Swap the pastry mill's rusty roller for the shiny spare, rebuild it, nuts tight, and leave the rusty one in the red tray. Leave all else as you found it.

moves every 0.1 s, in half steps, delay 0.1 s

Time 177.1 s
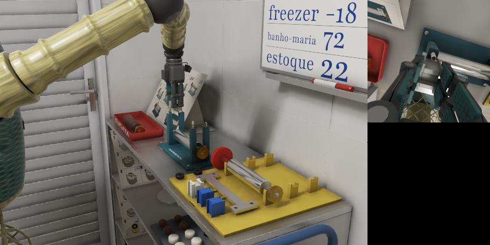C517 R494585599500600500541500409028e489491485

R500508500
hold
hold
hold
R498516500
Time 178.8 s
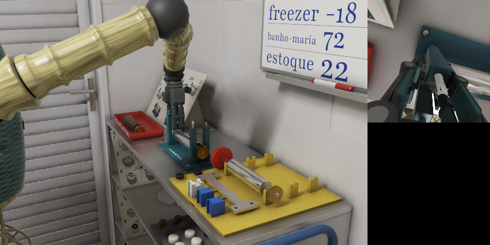C517 R494606599500600500541500409028e492501490

hold
R500500500
R500488500
R500470500
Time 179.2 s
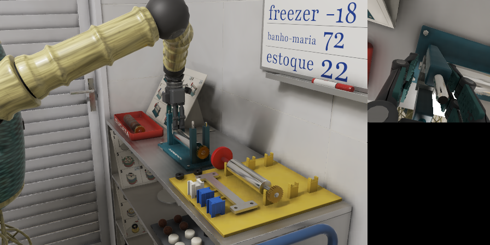C517 R494606599500600500541500409044e492500489

R500448500
R500426500
R500416496
R500418486
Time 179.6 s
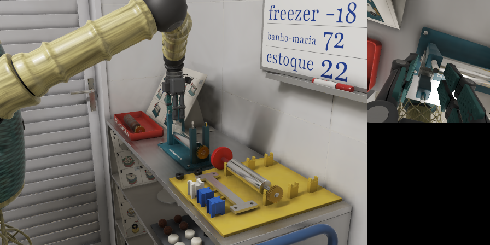C517 R495591599500600500542500409044e490493486

R505438462
R511464430
R514486404
R516496392
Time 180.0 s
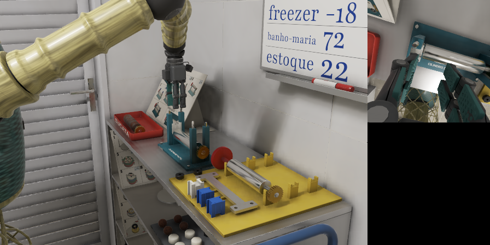C517 R497582585501600500541500409044e490487471

R516500390
R514502392
R514502392
R516504390
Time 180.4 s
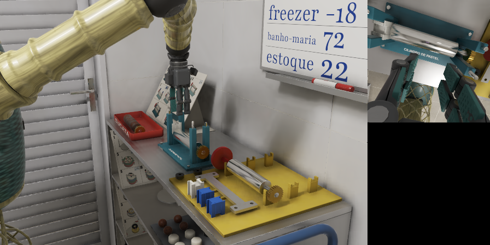C517 R500583561500600501542500409044e492486448

R516506390
R514514392
R514522394
R516532396e494532402
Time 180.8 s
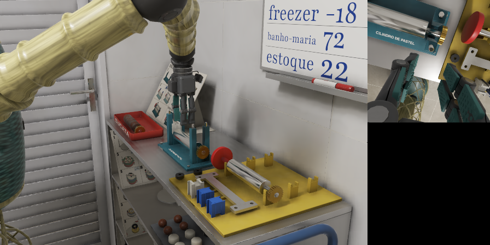C517 R503585537500600501542500409044e490489425

R516538398
R514544400
R512544402
R512544402
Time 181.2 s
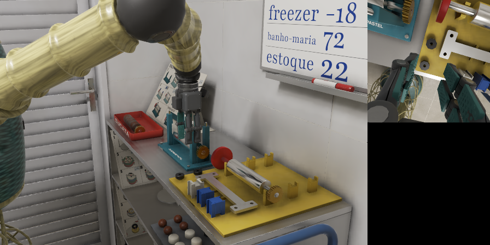C517 R506593518500600501542500409044e489495408

R514546402
R514546402
R512538416e475550426
R507528440
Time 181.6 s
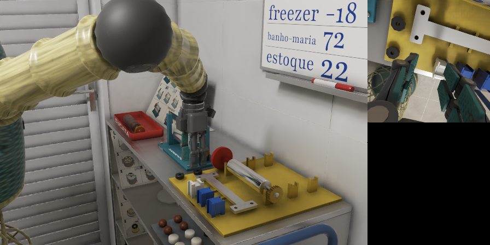C517 R510604495500600501541501409044e482508385

R503516468
R500506490
hold
R500498500
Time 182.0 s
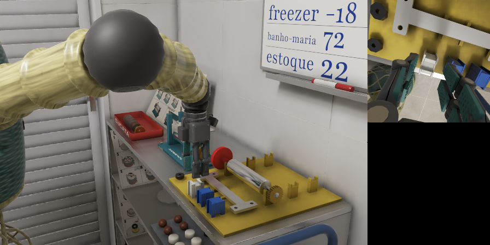C517 R510607490500600500542500409044e481510381

hold
hold
hold
R498500504
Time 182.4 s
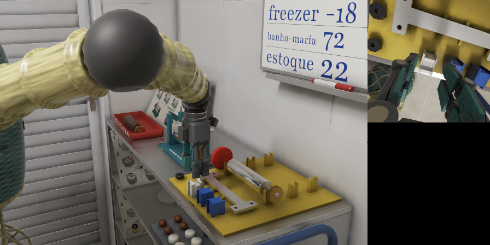C517 R510606490500600500541500409044e480510381

hold
hold
hold
R500512502
R500526502
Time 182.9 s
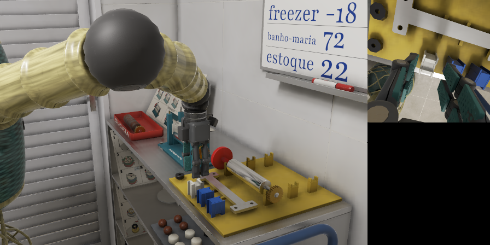C517 R510607490500600500542500409044e481510381

R500542502
R498548500
R498540500
R498524500
